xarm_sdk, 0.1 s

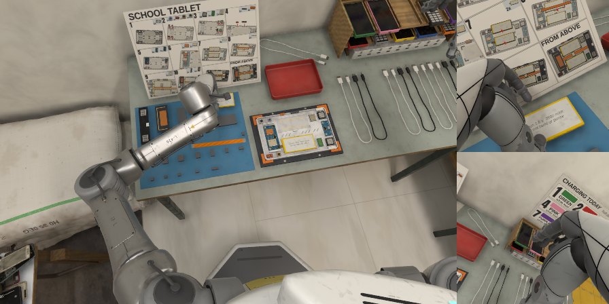R 592 -324 465, 0 0 -100, 100 0 0, 104, tips 9 -10 133, 25 112 135, 7 113 135, -11 113 131. L 725 152 40, 4 -24 -97, -100 -6 -2, 34, tips 14 -16 125, 16 -85 127, 7 -47 80, -11 -43 71. Base. Camera 159 132 956, 36 -1 -93, -6 -100 -1
right.set_servo_cartesian([592.4, -324.1, 465.4, -179.9, -0.1, 90.0])
right.set_gripper_position(850)
right.move_thumb(8.8, -9.9, 133.1)
right.move_index(24.9, 112.2, 134.9)
right.move_middle(6.5, 112.7, 135.3)
right.move_ring(-11.4, 113.1, 131.4)
left.set_servo_cartesian([724.8, 151.5, 39.8, -178.6, -14.0, -87.0])
left.set_gripper_position(281)
left.move_thumb(13.7, -15.7, 125.0)
left.move_index(16.4, -85.5, 126.6)
left.move_middle(6.6, -47.0, 80.2)
left.move_ring(-10.9, -43.3, 71.0)
base.move(0.0, 0.0, 0.0)

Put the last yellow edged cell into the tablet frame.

right.set_servo_cartesian([592.5, -324.1, 465.3, -179.9, -0.1, 90.0])
left.set_servo_cartesian([724.8, 150.0, 39.8, -178.6, -14.1, -87.0])
left.set_gripper_position(282)
left.move_thumb(13.9, -15.6, 125.0)
left.move_index(16.5, -85.9, 125.9)
left.move_middle(6.1, -47.0, 79.9)
left.move_ring(-10.9, -43.2, 70.9)
base.move(0.0, -0.1, 0.0)
